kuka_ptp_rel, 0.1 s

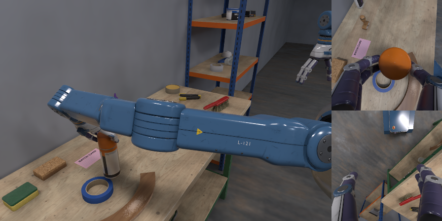R joints 160 0 90 0 -68 -90, 546 -225 1240, 0 0 -100, 0 100 0, 126, tips 0 -75 146, 12 74 147, -12 74 147. L joints 161 77 54 -34 -71 14, 500 672 1104, 48 -32 -82, -53 -85 1, 57, tips 0 54 145, 12 -21 147, -12 -20 146. Torso joints 816. Camera -250 622 1558, 87 -21 -44, -23 -97 1

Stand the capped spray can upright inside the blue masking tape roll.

L: PTP_REL {A1 -1.15, A2 -0.09, A3 -1.99, A4 1.27, A5 -1.06, A6 -1.66}
L: GRIP(42.7)
